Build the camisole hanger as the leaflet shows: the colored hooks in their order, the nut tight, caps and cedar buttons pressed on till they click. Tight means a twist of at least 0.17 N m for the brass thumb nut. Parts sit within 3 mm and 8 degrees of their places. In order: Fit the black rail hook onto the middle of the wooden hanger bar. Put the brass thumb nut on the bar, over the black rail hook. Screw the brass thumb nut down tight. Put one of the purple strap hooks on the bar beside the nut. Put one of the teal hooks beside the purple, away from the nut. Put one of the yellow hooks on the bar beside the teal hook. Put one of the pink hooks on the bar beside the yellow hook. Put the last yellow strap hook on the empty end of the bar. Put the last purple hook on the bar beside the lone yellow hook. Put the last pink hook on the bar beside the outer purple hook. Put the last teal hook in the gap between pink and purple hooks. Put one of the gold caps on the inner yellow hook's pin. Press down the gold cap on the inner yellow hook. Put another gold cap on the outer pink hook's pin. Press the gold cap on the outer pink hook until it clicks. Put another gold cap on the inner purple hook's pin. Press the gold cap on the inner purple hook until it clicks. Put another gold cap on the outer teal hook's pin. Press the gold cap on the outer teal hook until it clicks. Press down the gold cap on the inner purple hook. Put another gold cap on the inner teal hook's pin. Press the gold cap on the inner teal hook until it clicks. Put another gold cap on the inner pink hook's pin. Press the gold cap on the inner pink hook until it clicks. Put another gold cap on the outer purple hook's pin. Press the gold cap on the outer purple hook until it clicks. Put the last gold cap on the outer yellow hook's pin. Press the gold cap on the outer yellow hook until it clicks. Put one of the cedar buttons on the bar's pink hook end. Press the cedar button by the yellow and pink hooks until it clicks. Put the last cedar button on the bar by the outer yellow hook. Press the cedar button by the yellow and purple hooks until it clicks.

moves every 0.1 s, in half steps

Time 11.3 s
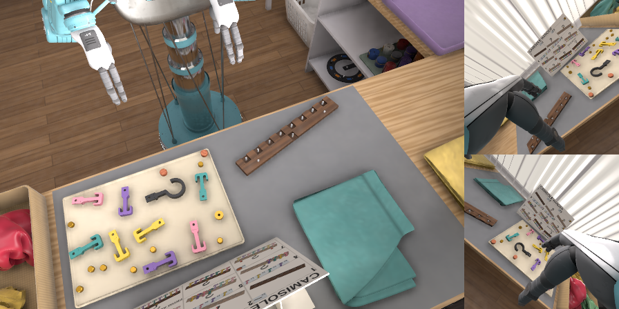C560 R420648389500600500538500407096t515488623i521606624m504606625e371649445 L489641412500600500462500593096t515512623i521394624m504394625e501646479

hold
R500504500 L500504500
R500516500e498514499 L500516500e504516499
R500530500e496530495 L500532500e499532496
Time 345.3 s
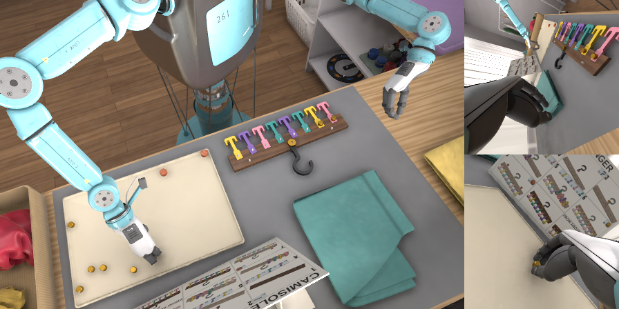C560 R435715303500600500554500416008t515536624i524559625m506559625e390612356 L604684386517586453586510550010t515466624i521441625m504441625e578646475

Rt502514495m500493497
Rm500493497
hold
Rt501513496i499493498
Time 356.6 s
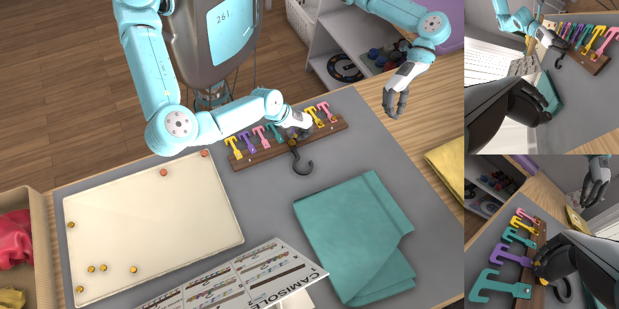C560 R539714388500600500600500504007t515536624i524558625m506556625e460639345 L604684386517586453586510550010t515466624i521441625m504441625e578646475

Ri498489496
hold
R500500500
hold
hold
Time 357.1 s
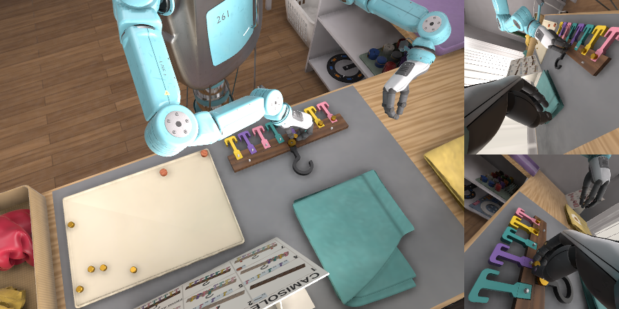C560 R539714388500600500600500504006t515535624i525558625m506556625e460639345 L604684386517586453586510550010t515466624i521441625m504441625e578646475

R500494500t502516495i498492497m500493497
R500490500t501514495i498493497m500494497
R502488499t501512496i498493498
R500488500m500495498
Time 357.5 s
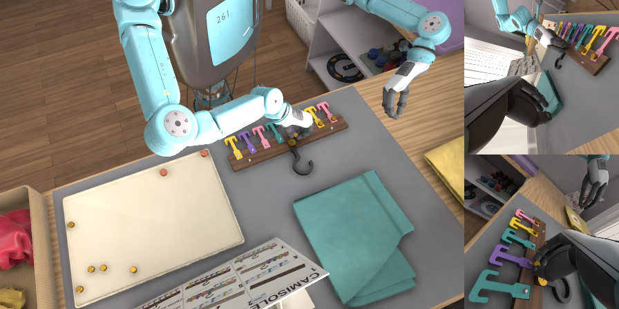C560 R539712388500600500600500504007t515535624i524558625m506556625e460639345 L604684386517586453586510550010t515466624i521441625m504441625e578646475

R499490504t501511497i498493498
R498492509t501510497e506494498
R499496513m499495498
R497500513i498494498m499496498
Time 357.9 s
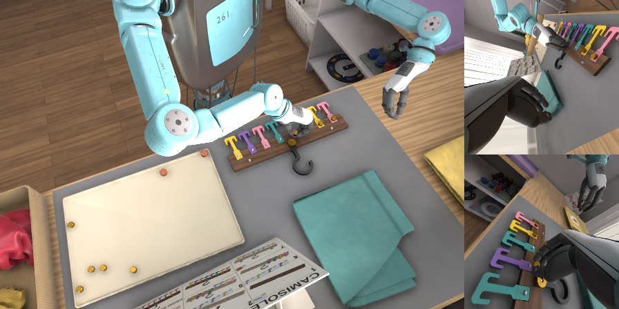C560 R539710389500600500600500504008t515535624i524558626m507556626e461638345 L604684386517586453586510550010t515466624i521441625m504441625e578646475

R496502509
R498504507t501510497
hold
hold
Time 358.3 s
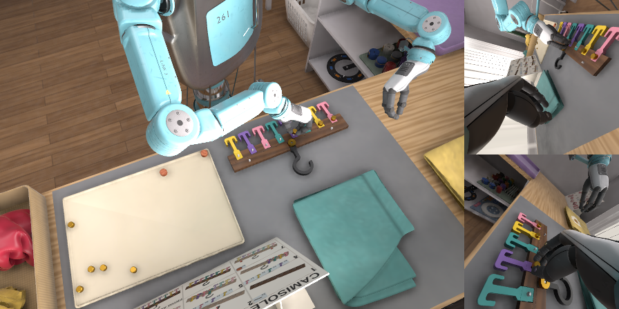C560 R539711391500600500600500504008t515535624i523558626m506556625e461639345 L604684386517586453586510550010t515466624i521441625m504441625e578646475

hold
R500504500
R500508500
R500508500
R500506500
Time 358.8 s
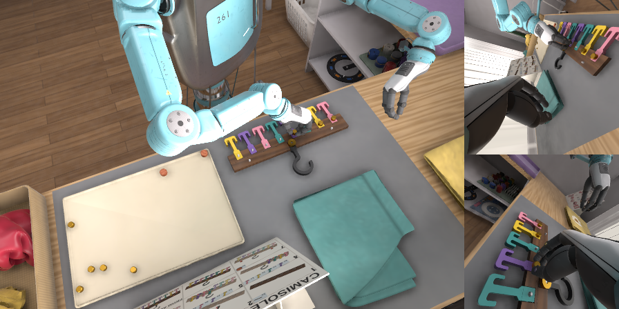C560 R539712391500600500600500504008t515535624i523558626m506556625e461639345 L604684386517586453586510550010t515466624i521441625m504441625e578646475

R498506501
hold
R500504500
hold
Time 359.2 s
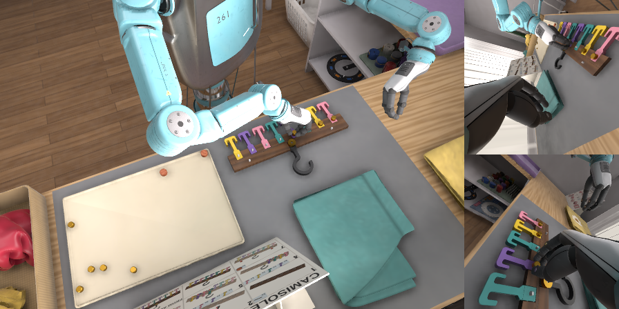C560 R538713391500600500600500504008t515535624i523558626m506556625e461640346 L604684386517586453586510550010t515466624i521441625m504441625e578646475

hold
hold
Rt500505499i500497499m500498499
Rt500499500i500499500m500499500
Ri500501500m500501500
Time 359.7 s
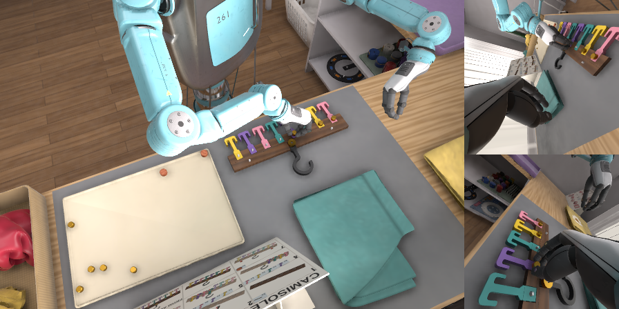C560 R539713391500600500600500504009t515533625i524558626m506556625e461640346 L604684386517586453586510550010t515466624i521441625m504441625e578646475

Rt500499500i499502500m500502500
Rt500499500i500503500m500503500
Rt500498500i500503500m500503500
Rt500497500i500503500m500503500
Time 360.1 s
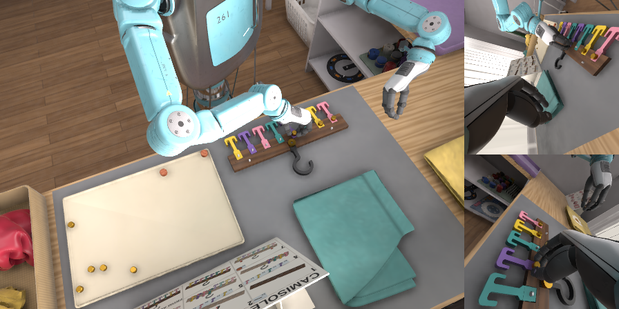C560 R539713391500600500600500504014t514532625i523561626m506559626e461640346 L604684386517586453586510550010t515466624i521441625m504441625e578646475

Rt501499500m500503500
hold
Ri500499500
R500496500t500501500
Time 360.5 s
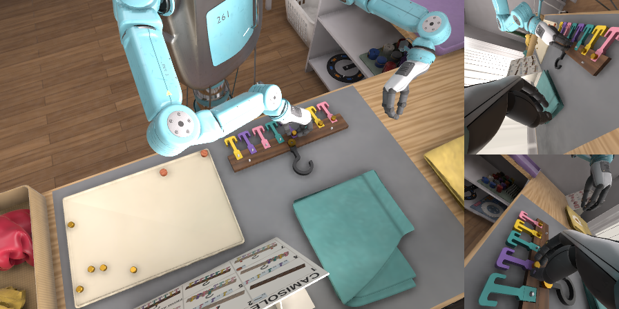C560 R539713391500600500600500504017t515530625i523563626m506562626e461640346 L604684386517586453586510550010t515466624i521441625m504441625e578646475

R498490501
R498486501
R500486500
R502490499
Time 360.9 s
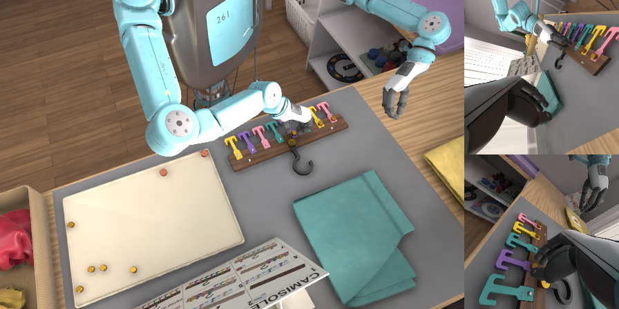C560 R538710391500600500600500504016t515531625i523562626m506562626e461639345 L604684386517586453586510550010t515466624i521441625m504441625e578646475

R500494500
hold
hold
Rt500507500i501493500m500494500
hold
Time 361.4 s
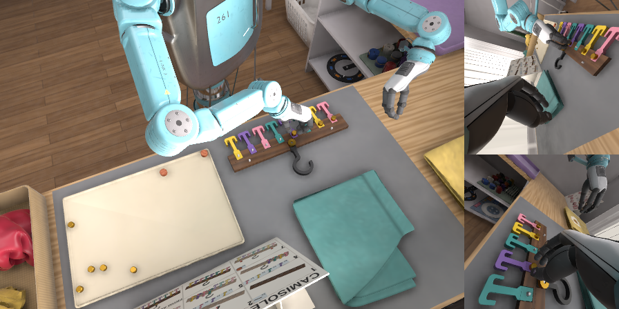C560 R538710391500600500600500504014t515532625i524561626m506561626e461638345 L604684386517586453586510550010t515466624i521441625m504441625e578646475

Rt500507499i500493499m500494499
Rt500506499i500493499m500494499
R500504500t500505500m500495500
R500508500t500504500m500496500
